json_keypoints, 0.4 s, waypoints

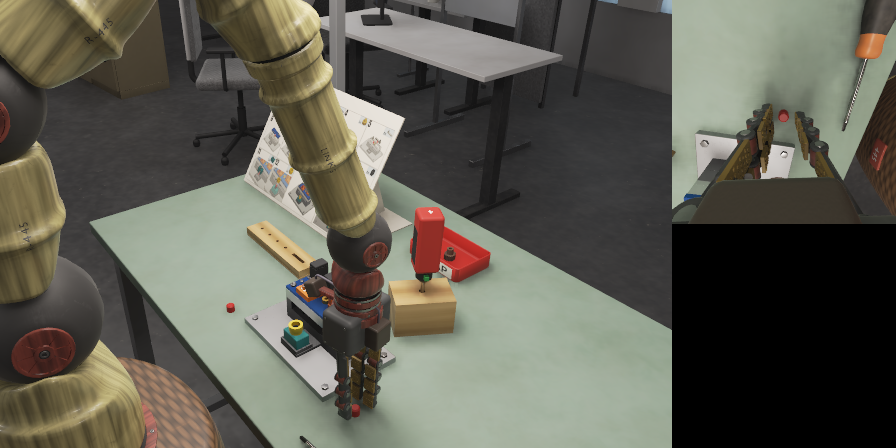R 395 -95 31, -1 1 -100, -100 -8 1, 30. Camera -100 -562 735, 60 61 -51, 71 -70 0
{"arm": {"points": [395.9, -95.6, 151.3, 419.6, -92.7, 31.1, 370.2, -96.7, 31.5]}}

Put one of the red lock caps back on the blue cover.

{"arm": {"points": [395.6, -95.5, 141.8, 419.6, -92.7, 21.7, 370.2, -96.8, 21.9]}}
